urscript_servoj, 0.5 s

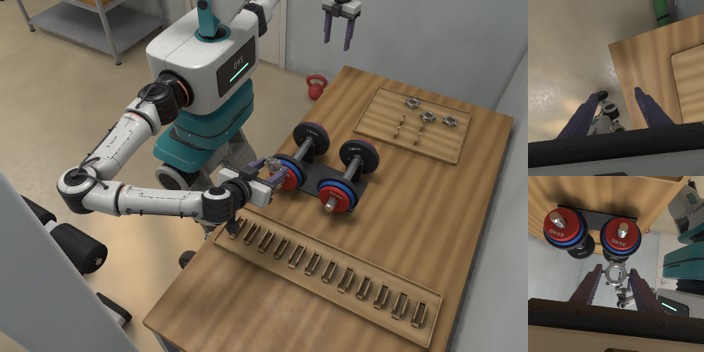R joints 93 86 -92 110 153 -68 102, 377 -212 198, 1 91 -42, -100 1 0, 55. L joints 103 102 -78 119 -80 113 -82, 270 480 157, 0 0 -100, 98 -17 0, 75. Torso joints 328. Base. Camera 713 -831 988, -33 56 -76, 87 49 -1
servoj([1.6239, 1.5029, -1.6088, 1.9203, 2.6701, -1.1884, 1.7744]) # right
rq_move(145) # right
servoj([1.7971, 1.7885, -1.3602, 2.0767, -1.3954, 1.9699, -1.4275]) # left
rq_move(106) # left
set_torso([0.328])
set_base([0.000, 0.000, 0.0000])

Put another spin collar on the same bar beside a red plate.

servoj([1.6065, 1.5347, -1.6158, 1.9519, 2.6666, -1.1394, 1.6703]) # right
rq_move(165) # right
servoj([1.7749, 1.6828, -1.3680, 2.0442, -1.4412, 1.9368, -1.4348]) # left
set_torso([0.324])
set_base([0.000, 0.000, -0.0001])
